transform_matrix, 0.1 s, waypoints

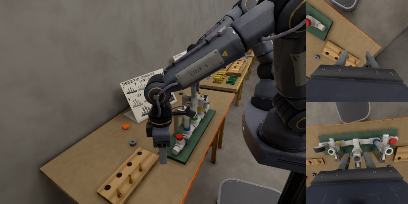R 423 -35 251, -2 0 -100, 17 99 -1, 44. L 440 421 241, 0 0 -100, -36 93 0, 55. Base. Camera 281 785 628, 39 -80 -45, -91 -40 -9
right matrix: -0.985 0.172 -0.018 0.423 0.172 0.985 -0.003 -0.035 0.017 -0.006 -1.000 0.251; gripper: 0.044
left matrix: -0.933 -0.360 0.003 0.440 -0.360 0.933 -0.002 0.421 -0.002 -0.003 -1.000 0.241; gripper: 0.055
base: 0.000 0.000 0.000

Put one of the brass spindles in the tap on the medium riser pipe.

right matrix: -0.985 0.172 -0.016 0.423 0.172 0.985 -0.001 -0.035 0.016 -0.004 -1.000 0.258
left matrix: -0.933 -0.360 0.003 0.448 -0.360 0.933 -0.001 0.422 -0.003 -0.002 -1.000 0.241
base: 0.000 -0.001 0.000
